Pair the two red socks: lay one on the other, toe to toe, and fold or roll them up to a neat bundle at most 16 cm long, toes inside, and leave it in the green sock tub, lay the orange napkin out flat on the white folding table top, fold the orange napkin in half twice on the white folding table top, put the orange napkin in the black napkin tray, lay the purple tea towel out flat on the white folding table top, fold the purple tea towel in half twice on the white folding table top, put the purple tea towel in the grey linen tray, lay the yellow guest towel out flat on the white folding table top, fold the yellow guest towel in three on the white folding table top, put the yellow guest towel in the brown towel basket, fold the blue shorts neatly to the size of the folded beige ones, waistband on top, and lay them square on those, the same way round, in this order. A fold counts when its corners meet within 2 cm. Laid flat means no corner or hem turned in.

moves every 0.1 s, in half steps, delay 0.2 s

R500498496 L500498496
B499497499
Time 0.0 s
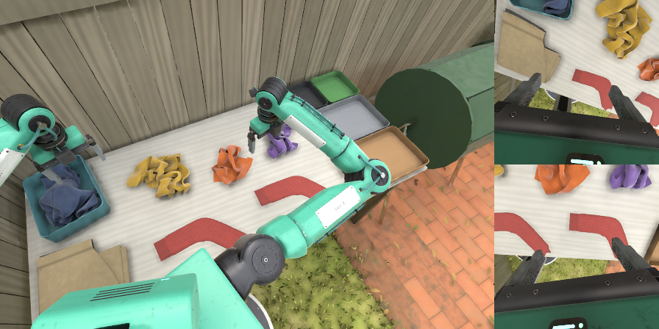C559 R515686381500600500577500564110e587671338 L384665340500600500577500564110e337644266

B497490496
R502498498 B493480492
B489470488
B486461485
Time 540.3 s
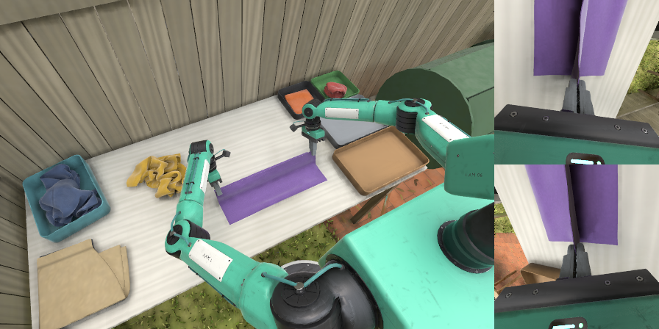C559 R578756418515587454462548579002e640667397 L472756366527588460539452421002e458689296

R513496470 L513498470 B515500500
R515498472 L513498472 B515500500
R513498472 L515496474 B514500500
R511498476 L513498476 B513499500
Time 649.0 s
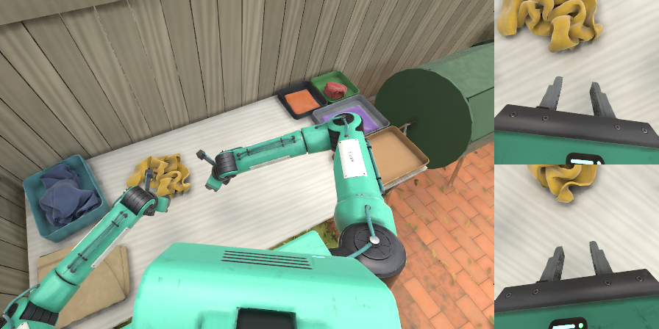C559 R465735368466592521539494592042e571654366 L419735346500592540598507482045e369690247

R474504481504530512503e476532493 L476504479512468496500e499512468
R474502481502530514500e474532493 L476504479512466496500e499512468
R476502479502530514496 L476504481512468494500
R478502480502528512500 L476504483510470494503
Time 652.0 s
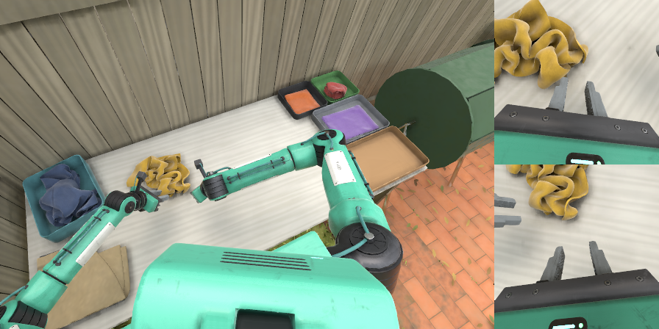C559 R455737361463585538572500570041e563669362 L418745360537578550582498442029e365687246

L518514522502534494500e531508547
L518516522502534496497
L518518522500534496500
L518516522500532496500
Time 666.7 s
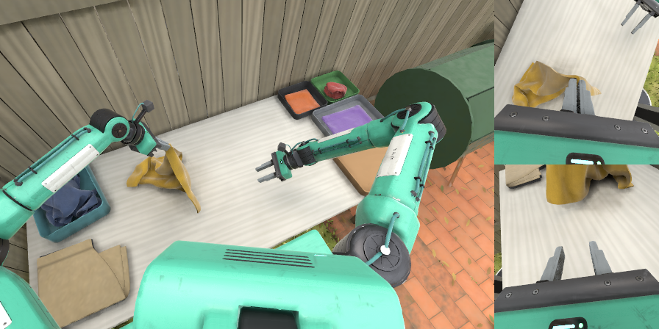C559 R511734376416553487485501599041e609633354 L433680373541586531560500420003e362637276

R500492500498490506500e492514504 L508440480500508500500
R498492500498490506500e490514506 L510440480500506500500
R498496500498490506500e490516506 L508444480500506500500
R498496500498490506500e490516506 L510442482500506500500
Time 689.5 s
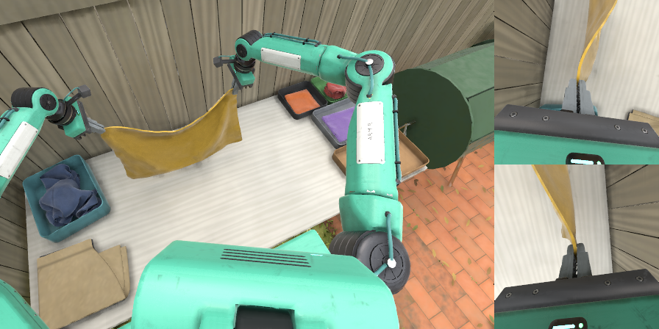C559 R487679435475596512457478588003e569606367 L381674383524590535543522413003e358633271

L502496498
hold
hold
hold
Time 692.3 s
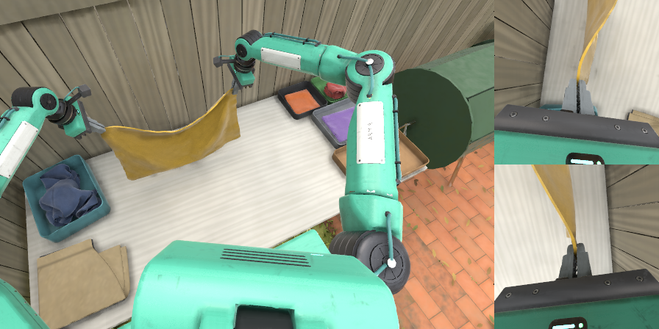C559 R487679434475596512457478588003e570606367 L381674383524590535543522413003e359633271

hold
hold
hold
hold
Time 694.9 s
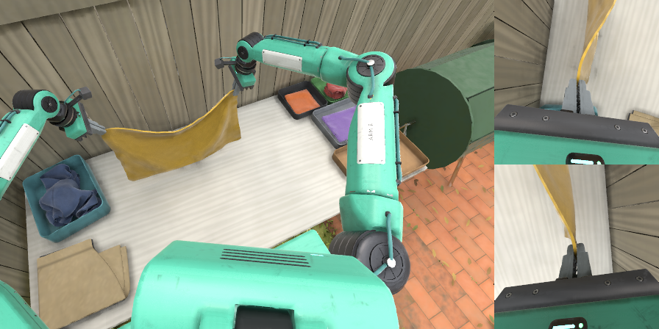C559 R488681435474596513457477587003e571607367 L381676383524590536543523413003e358634270

R510538486506500504500 L500538482506500502500
R512544484506500504500 L502542480506500504500
R514542486508500502500e520534502 L504540480508500504500
R514534478508500502500 L511536472508500502500
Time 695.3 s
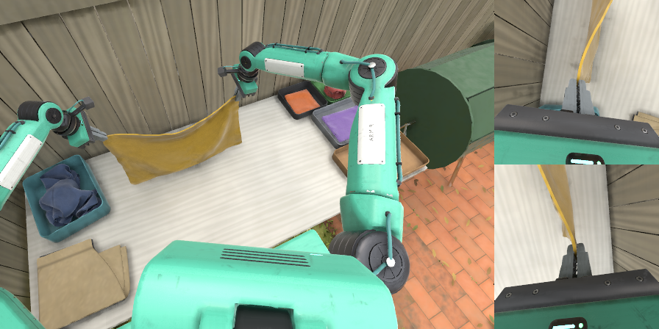C559 R489688434473595515458474587003e573609366 L380682381523589538543526414003e356638266

R517528468508500504500 L513530464506500502500
R517522462508500504500 L519524460506502504500e487508470
R517520462506500504500e532516493 L519522460508500504500
R517520466506500504500e532528495 L519522462508500504500
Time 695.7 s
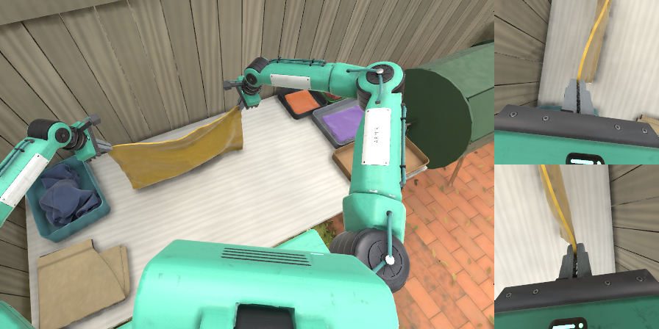C559 R492696430471594520458469585003e580613366 L382691375521588543542531415003e353642260

R517526466506500504500 L519526462508500502500
R519530466508500504500 L521530462508500502500
R519534464508498504500e528524493 L521536458506500504500
R519534462508498502500e532534491 L521538456506500504500
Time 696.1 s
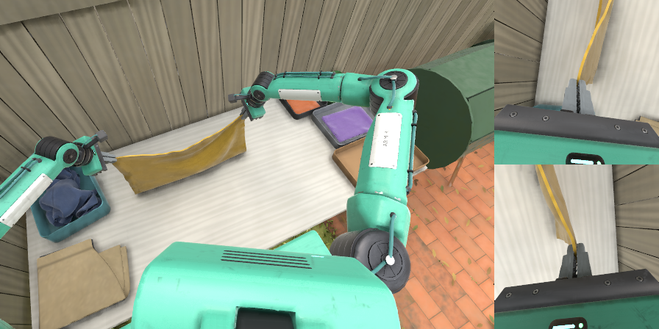C559 R496701422469592525459463584003e588616364 L386696368518586548541537417003e350644252

R521534462506500502500 L519536456506500502500
R519536460506502504500 L521538456506502502500
R517536458508500504500 L521536458508500504500
R519536458508500504500 L521538458508500504500
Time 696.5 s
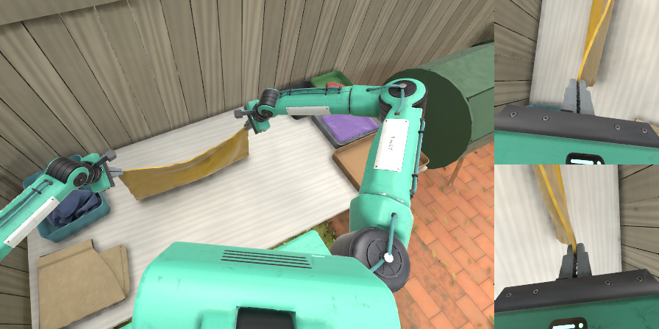C559 R500709415467590529460458581003e595621361 L390704359516584551540542419003e348648244

R523536460506500504500 L521536458508500502500
R521534460506500504500 L521534458506500502500
R519534458508500502500 L519536458506500504500
R519532458508500502500 L519536460508500504500
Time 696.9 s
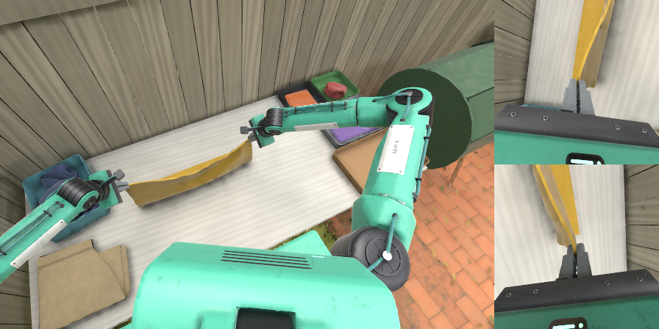C559 R504717407464587534461453579003e601625359 L395712351514582556539547421003e347652237

R519532460506500504500 L517536458508500502500
R517532460506500504500 L517534458506500502500e501516476
R517534458508500504500 L519536458506500504500
R517536460 L517538460506500504500
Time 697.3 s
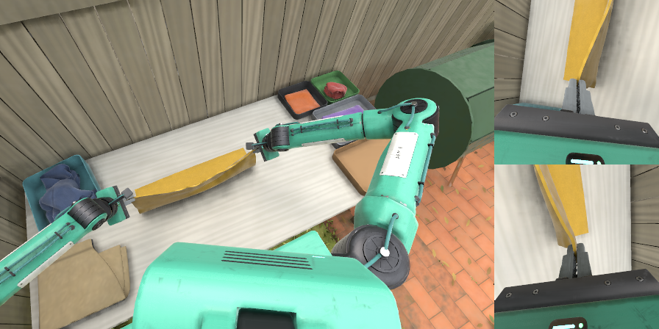C559 R508724399462585538462449577003e607631356 L399720342512579560538552423003e346656230

R519540460504500502500 L517540460506500502500
R519538462504500502500e506524492 L517540462
R519538462504500502500 L519544460504500502500
R517536464504500502500 L521544460504500502500
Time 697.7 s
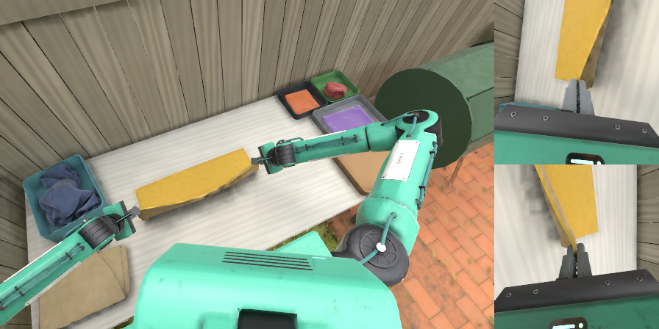C559 R512732391461582541463445575003e611638352 L402729334511577563537556425003e347661225

R519538462504500502500 L521544458504500502500
R519538462504500502500 L521542460504500502500
R519540462504500502500 L521542460504500502500
R517540462506500502500 L521542460504500502500
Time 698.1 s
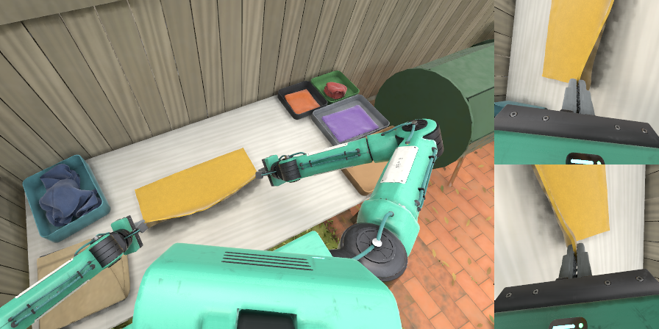C559 R515741383460581543464443574003e614643350 L406738326510576565536558427003e349667219

R519540462 L519542460504500502500
R519536462504500502500 L519540462504500502500
R519536462504500502500 L521540462504500502500
R515530468 L517534466
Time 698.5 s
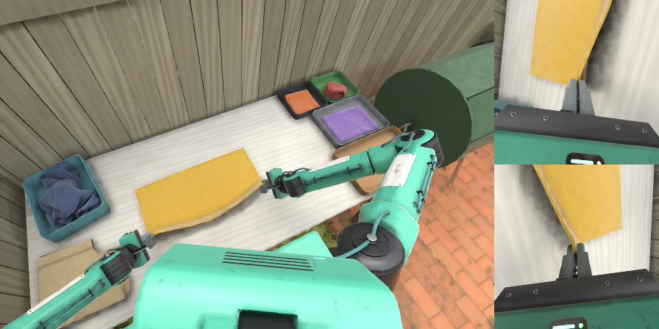C559 R519750375459579546465440572003e616650347 L411748318509574567535560428003e352673214

R513524476 L511528472502500500500
R510520480502500500500 L506524478502500500500
R510522480 L506526480
R508522480502500502500 L508524478
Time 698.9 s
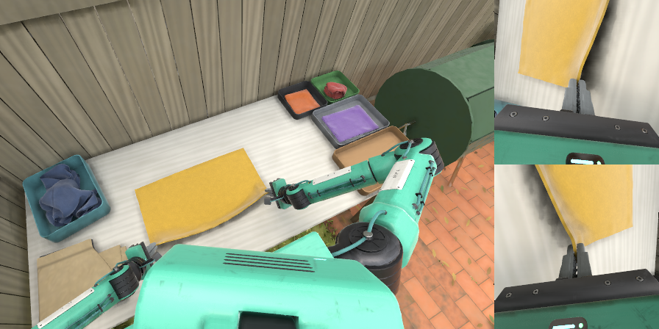C559 R523757369458578547465439571003e617655344 L414755311508573568535562429003e354678209

R508522480 L510524478502500502500
R508520480e496512500 L510526478e508514492
R510520480 L510526478e508512494
R508516484 L510520482
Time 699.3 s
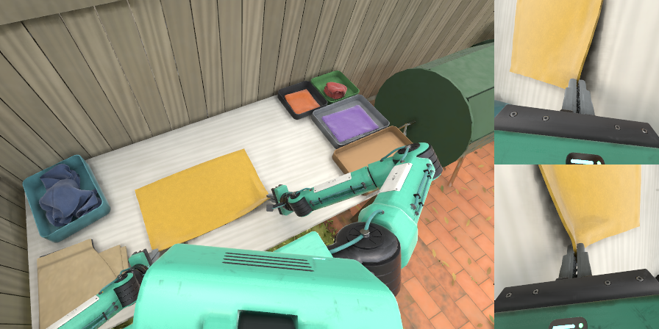C559 R524762365457577548466437570003e618658342 L416761307508572568534562430003e356681206

R506514484 L508516484
R506512484 L506514484
R504510486 L506510486
R502506492 L504506490
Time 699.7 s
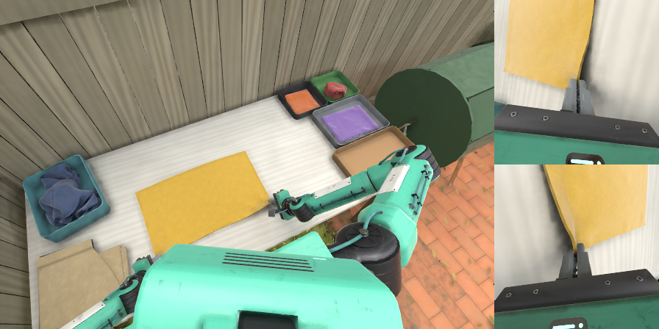C559 R526766362457577548466437570003e617660342 L418766303508572569534563430003e358683204

hold
hold
hold
hold
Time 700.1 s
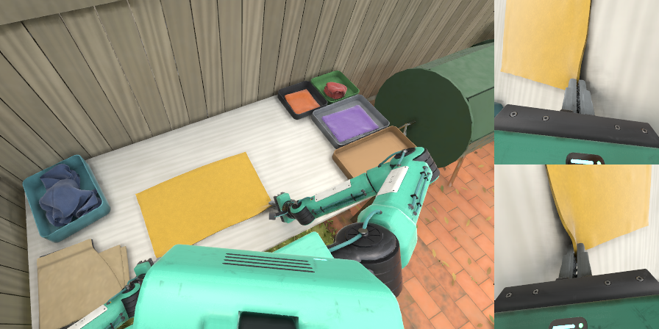C559 R527768360457577548466438570003e617661341 L419768302508572569534563430003e359684203

hold
R500498500502500500500
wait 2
R500496500500500500514 L500498500502500500514
R500494502500500500515 L500494502502500500515
R498492504 L498492504500500500500
R498492502500500500504 L498492504500500500504
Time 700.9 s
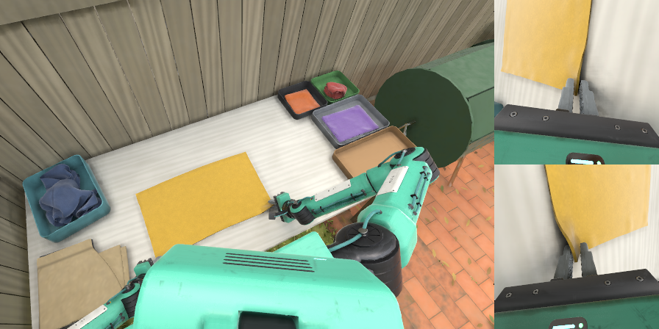C559 R527767360457577548466437570018e617661341 L418767302508572569534563431017e359684203

R502492490 L504492494
R508494478500500500504 L510494480500500500504
R515492472 L515492470
R515486472498500500514 L515486470498500498514
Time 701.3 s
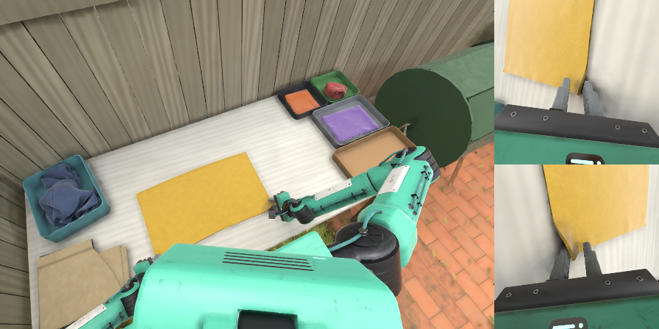C559 R527766360457577548466437570026e618661341 L419766301508572569534563430026e359684203

R508470484488500494500 L506470484488500494500
R500456500478500488507 L500454504478500490508
R484462514476500485500 L497462528472498493500
R470478521478502484508 L497480542470496499507
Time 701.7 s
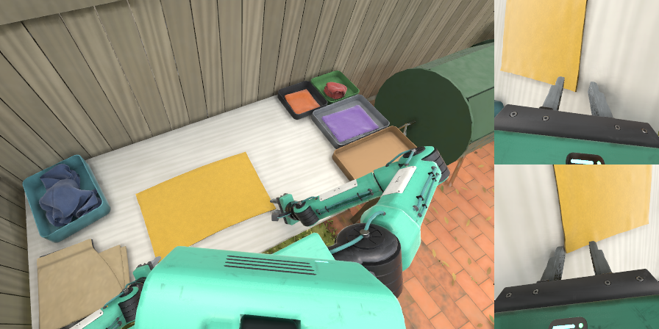C559 R529761356460581543464442573047e621658340 L421761297510576565536558427048e357681201

R465486523480502482500e443476555 L497488546468496503500
R465488523480502482507 L497488544468496505508
R468488521480502482500 L497488542470496505500
R468486519480502482508 L499486542470494503507e506492588
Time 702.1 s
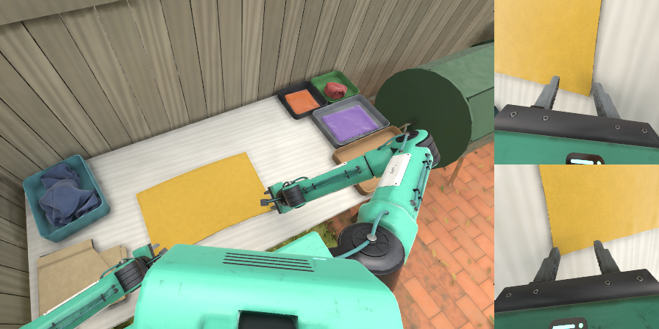C559 R523757360471591530459460582062e614651348 L420757306509588547539540417063e354677216

R466486519480502482500 L497484544470494503500e510490590
R464486521480502482507 L497484546472496505508e514490586
R464484521480504482500 L499484548472496505500
R466484521482504482508 L499484546470494503507
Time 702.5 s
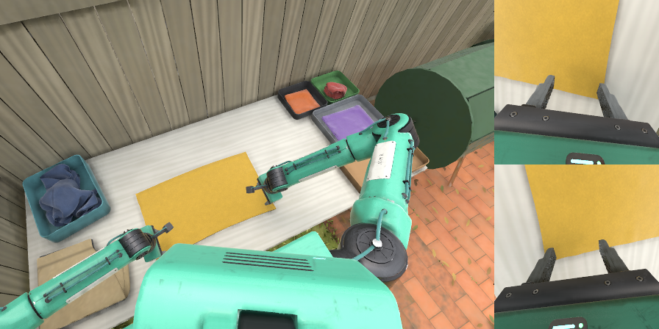C559 R516755365484597517456478587077e601646357 L419755316504596526541522412078e355676234

R466486519482502482500 L499484544470494503500
R463488523482502484510 L499486546472496503511
R451498533488502490500 L499498562484498504500
R439512543496500496511 L498512578494500502510
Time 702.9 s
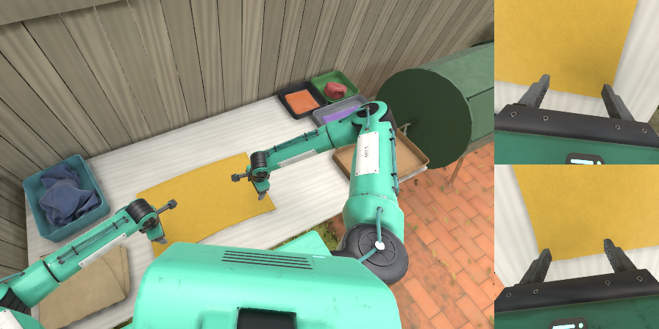C559 R508752370497600503456496590094e586642364 L419752326501600505544504410094e360674251

R431520549e420522514 L498522586
R435518549e426520510 L496522580
R459510529 L497514550
hold
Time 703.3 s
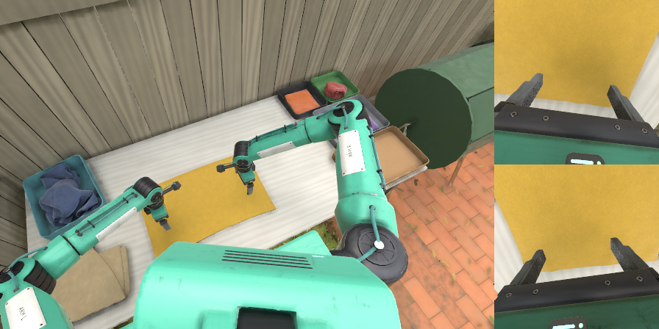C559 R495755380501600500456501590106e571644368 L419755343500600499544499410106e368676266

R500496496
hold
hold
hold
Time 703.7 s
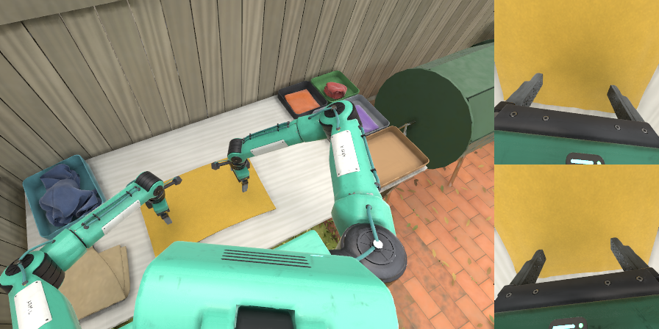C559 R492756383500600500456500590106e566646369 L418756347500600500544500410106e372676270

R500500500 L498502500
R500500500 L498502500
hold
hold
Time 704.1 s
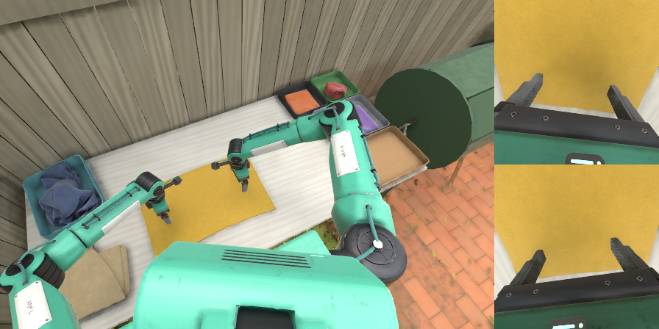C559 R492756383500600500456500590106e566646369 L418757347500600500544500410106e372676270

hold
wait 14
R498536498 L504534498
R498570496 L506568500
R498568496 L504568500e528526509
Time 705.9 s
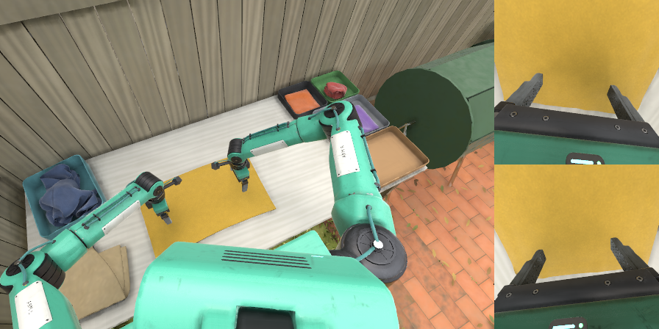C559 R492756383500600500456500590106e566646369 L418757347500600500544500410106e372677270

R498544500 L500544500
R500524500 L500522498
R502514496 L500514496
R500506498 L500508494500498500500
